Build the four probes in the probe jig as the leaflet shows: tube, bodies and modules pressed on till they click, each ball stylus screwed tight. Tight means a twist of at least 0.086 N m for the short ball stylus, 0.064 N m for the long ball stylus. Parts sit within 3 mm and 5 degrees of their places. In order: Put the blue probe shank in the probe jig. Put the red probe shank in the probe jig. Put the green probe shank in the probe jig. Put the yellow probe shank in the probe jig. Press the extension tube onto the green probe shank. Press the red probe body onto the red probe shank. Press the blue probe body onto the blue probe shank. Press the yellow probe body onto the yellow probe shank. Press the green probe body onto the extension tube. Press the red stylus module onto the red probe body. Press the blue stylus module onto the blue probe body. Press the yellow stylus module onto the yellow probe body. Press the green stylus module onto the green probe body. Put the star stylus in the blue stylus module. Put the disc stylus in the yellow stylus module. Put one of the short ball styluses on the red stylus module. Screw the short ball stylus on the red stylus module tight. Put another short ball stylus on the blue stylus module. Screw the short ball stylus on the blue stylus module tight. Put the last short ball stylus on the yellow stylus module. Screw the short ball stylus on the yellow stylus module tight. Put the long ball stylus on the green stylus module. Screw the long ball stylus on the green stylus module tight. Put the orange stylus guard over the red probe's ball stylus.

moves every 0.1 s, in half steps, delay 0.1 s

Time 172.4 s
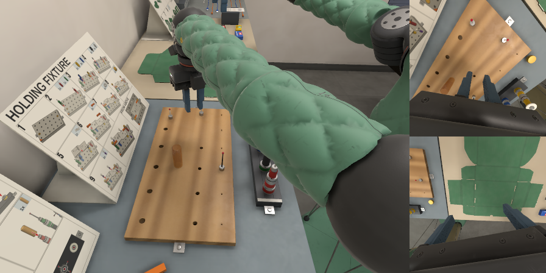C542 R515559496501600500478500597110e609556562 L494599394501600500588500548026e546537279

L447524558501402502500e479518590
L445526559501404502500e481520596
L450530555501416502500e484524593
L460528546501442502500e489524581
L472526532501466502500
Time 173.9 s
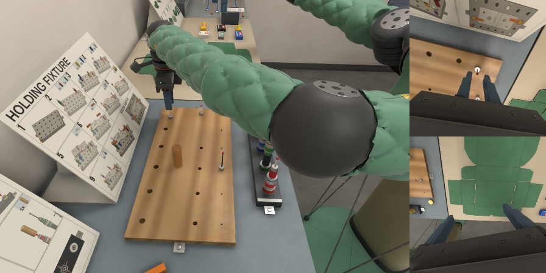C542 R515559496501600500478500597110e608557561 L474612415500600500503500600026e540543306

L499536498
L501540498
L501534498
L501524498
L504514499
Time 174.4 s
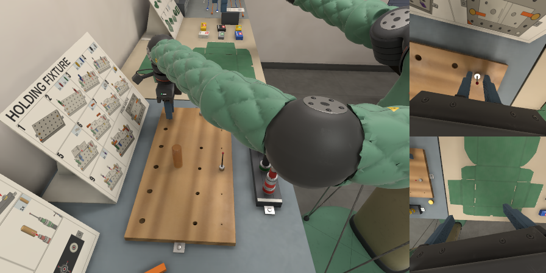C542 R515559496501600500478500597110e608557561 L474621415500600500504500600026e540549306

hold
hold
L501496498
Le498502521
hold
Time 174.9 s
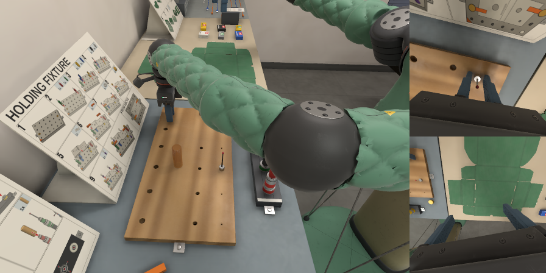C542 R515559496501600500478500597110e608557561 L474623415500600500504500600026e540550306

hold
hold
hold
L501496498500500500474
hold
L504496499
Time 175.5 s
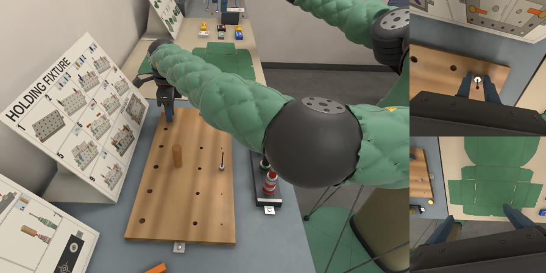C542 R515559496501600500478500597110e608557561 L474623415500600500504500600016e540549307

hold
L504490499
L503480497
L518466490500494500500
L539454478500484500500
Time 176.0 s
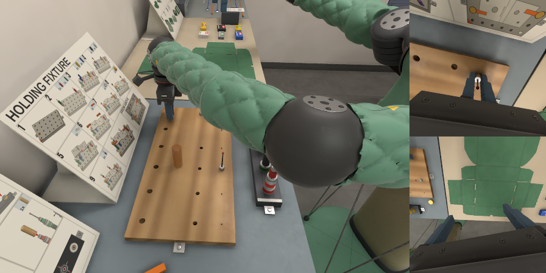C542 R515559496501600500478500597110e608557561 L474621414500600500503500600014e540548306

L564448464500472500500
L582448454500460500500e511464440
L592452451499452498500e515460439
L595454448499446498500e519456438
L597460447499444498500
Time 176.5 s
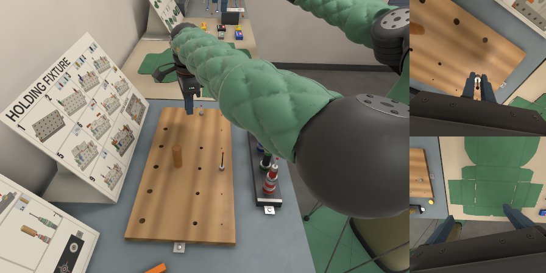C542 R515558496500600500478500597110e609556561 L493609404499600500471500596014e543537290

L599462447499442498500
L601464446499442498500
L599466447499444498500e527464444
L602468444499444498500e531460443
L602470444499444498500e532462446
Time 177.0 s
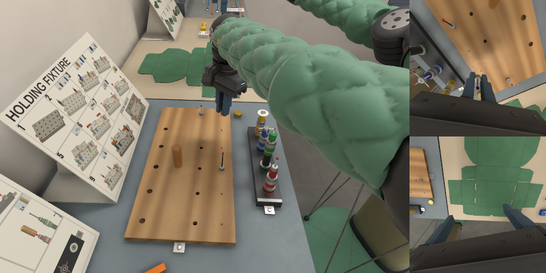C542 R515559496501600500478500597110e609556561 L518600390499600500427499568014e551525271

L597476447499448498500e530470449
L592482451500452500500e530474453
L575492458499464498500e522484464
L559500467499476498500e515492474
L538506480501488498500e507500488
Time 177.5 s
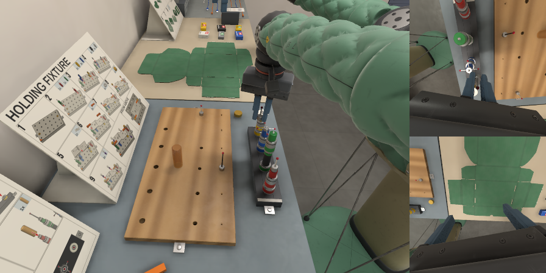C542 R515558496500600500478500597110e609556561 L540596378500600500406500534014e560516257

L520506490e499506498
L507502496e495508504
Le494508506
hold
hold
L503502497
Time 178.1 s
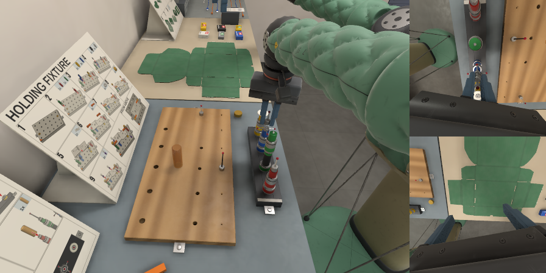C542 R515559496501600500478500597110e609556562 L544597376500600500405500531014e562515254

L503506497
L503510497
L504510499
L504510499
L502508499501508502500
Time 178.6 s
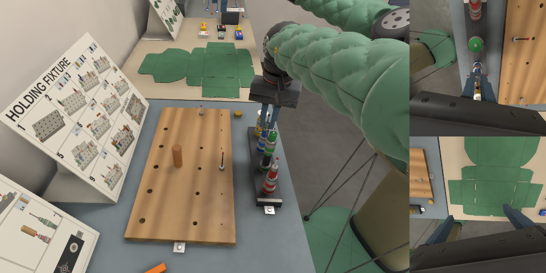C542 R515559496501600500478500597110e609556561 L544600376500600500405500531014e561516254

L502506499500544500500
L502506499500586500500
L501506498500608500500e486542502
L502506499500612500500
L502506499500612500500
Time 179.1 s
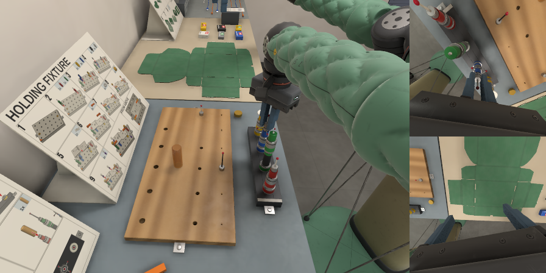C542 R515559496501600500478500597110e608556561 L544600376500600500441500580014e560521253

L502506499500614500500e487538504
L502506499500614500500
L502506499501614502500
L502506499501614502500e489534505
L504506499498614501500
